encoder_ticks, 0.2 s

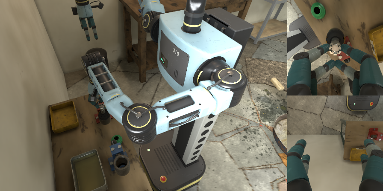R joints 19 121 -7 114 -58 91 107, 352 -408 334, 0 0 -100, 0 100 0, 112, tips 19 -66 131, 19 66 131, -19 66 131, -19 -66 131. L joints 81 4 -84 89 -99 95 57, 402 -74 161, -1 0 -100, 89 -46 -1, 18, tips 19 17 130, 19 -17 131, -19 -6 127, -19 6 127. Torso joints 731. Base. Camera 457 494 778, -28 -63 -72, -91 41 0
2263,3420,1973,3347,1390,3079,3270,112,19,-66,131,19,66,131,-19,66,131,-19,-66,131,2967,2091,1097,3060,920,3134,2694,18,19,17,130,19,-17,131,-19,-6,127,-19,6,127,731,0,0,2048

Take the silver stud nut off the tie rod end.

2264,3420,1972,3347,1390,3079,3270,112,19,-66,131,19,66,131,-19,66,131,-19,-66,131,2962,2079,1104,3036,911,3144,2920,3,19,6,126,19,1,123,-19,-2,125,-19,1,125,731,0,0,2048
